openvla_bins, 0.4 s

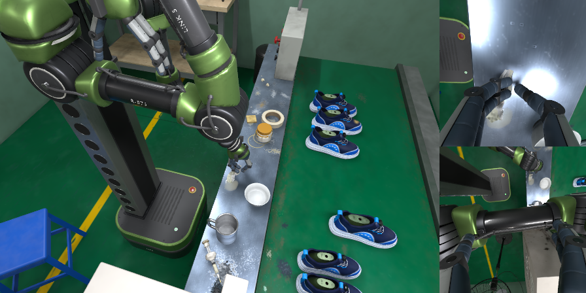R -182 -176 518, 1 64 77, 96 21 -19, 126, tips 0 -75 146, 12 74 147, -12 74 147. L 89 97 1109, 12 66 74, 95 14 -28, 3, tips 0 11 145, 12 -9 147, -12 -9 147. Camera 1680, -1 -64 -77

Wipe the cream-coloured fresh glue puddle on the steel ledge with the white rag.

128 128 128 128 128 128 255 128 128 128 128 128 128 128 128 128 124 137 120 128 128 128 16 128 128 128 128 127 127 128 127 128
